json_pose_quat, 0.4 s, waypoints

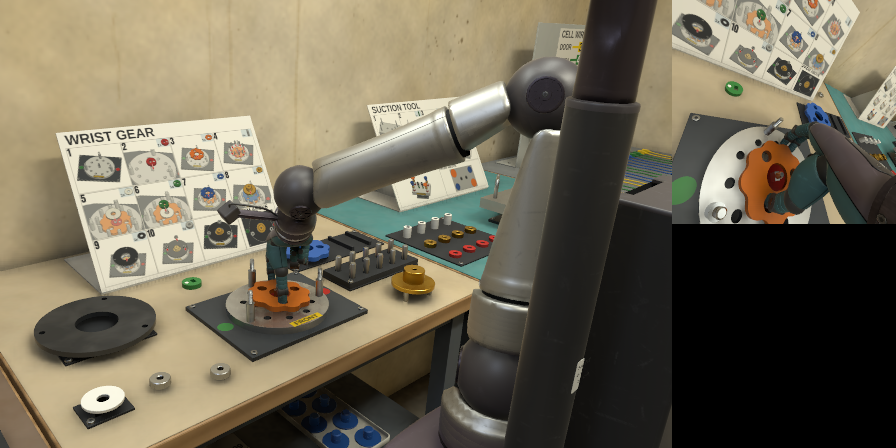R 471 46 890, 0 0 -100, 85 -52 0, 70, tips 14 3 124, 23 89 125, 6 88 125, -10 43 56, -22 42 51. Base. Camera -242 604 1338, 68 -65 -34, -68 -73 5
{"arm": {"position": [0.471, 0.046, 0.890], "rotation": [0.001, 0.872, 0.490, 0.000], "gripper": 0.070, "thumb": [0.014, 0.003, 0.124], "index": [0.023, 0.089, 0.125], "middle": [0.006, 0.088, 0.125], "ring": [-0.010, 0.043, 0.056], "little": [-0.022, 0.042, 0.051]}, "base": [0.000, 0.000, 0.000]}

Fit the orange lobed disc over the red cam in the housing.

{"arm": {"position": [0.471, 0.046, 0.883], "gripper": 0.055, "thumb": [0.015, 0.029, 0.122], "index": [0.021, 0.074, 0.124], "middle": [0.006, 0.077, 0.124], "ring": [-0.010, 0.044, 0.055], "little": [-0.021, 0.041, 0.052]}}
